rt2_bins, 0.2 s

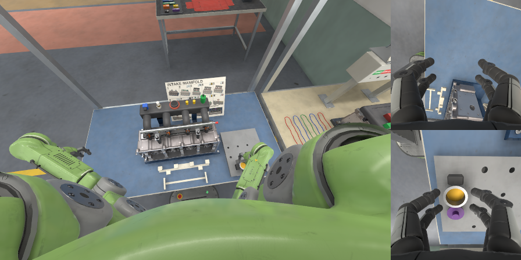R 247 -342 66, 1 0 -100, 100 3 1, 58, tips 19 -37 147, 18 37 147, -18 37 146, -18 -36 147. L 335 517 237, 0 -1 -100, 98 18 0, 84, tips 18 50 146, 18 -50 147, -18 -50 147, -18 50 147. Base. Camera 94 -8 936, 45 -7 -89, -14 -99 0

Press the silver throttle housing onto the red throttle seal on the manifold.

0 127 128 127 128 128 128 137 128 128 128 128 128 128 128 128 128 128 128 128 128 128 128 128 128 128 84 128 128 128 128 128 128 128 128 128 128 128 128 128 128 128
